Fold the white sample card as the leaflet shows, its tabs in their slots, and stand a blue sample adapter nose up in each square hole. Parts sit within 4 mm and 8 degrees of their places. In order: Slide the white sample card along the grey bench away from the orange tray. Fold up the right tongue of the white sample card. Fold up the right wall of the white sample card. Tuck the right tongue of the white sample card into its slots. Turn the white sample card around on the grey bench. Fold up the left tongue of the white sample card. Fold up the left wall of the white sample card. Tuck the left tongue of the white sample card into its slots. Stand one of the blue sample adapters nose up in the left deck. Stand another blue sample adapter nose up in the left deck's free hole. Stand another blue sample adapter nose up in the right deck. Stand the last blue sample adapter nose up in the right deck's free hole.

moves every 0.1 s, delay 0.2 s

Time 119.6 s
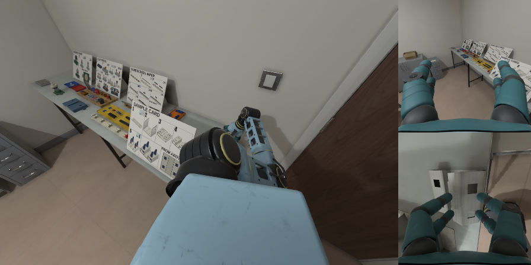C544 R546647388469593521577538449042t519471631i519529631m481529631r481471631e559605301 L399535214452507587588506548112t519566631i519434631m481434631r481566631e466562109 E420544

R506507496505500508500t500494500i500506500m500506500r500494500
R505509496506500509500
R502509498505500508500
R498507501502500502500
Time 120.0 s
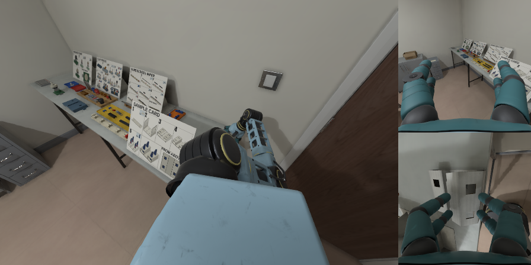C544 R548649387463590525575544450051t519466631i519533631m481533631r481467631e558606299 L399535214452507587588506548112t519566631i519434631m481434631r481566631e466562109 E420544

R496505503499500498500
R495503503496500494500
R495502503494500492500
R496502502493500490500
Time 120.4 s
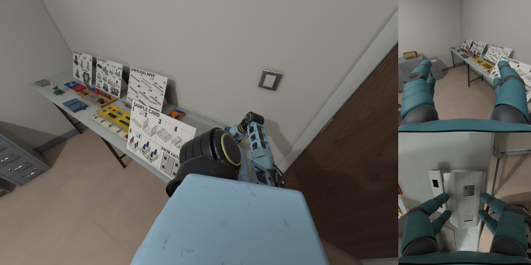C544 R547651388463589525574545451053t519465631i519535631m481535631r481466631e557607299 L399535214452507587588506548112t519566631i519434631m481434631r481566631e466562109 E420544

R497503502493500489500
R498504502493500489500
R498505502493500489500
R498505501493500489500
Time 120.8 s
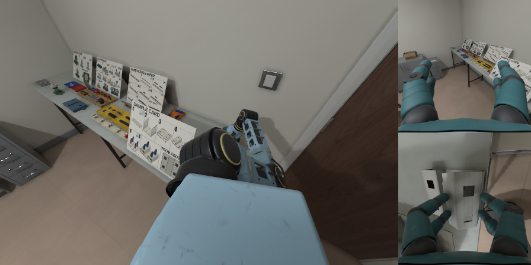C544 R546652389473594518579533448054t519465631i519535631m481535631r481465631e559605302 L399535214452507587588506548112t519566631i519434631m481434631r481566631e466562109 E420544

R498506501493500489500
R498506501493500489500e498497515
R498506501493500489500
R498506502493500489500r500500501
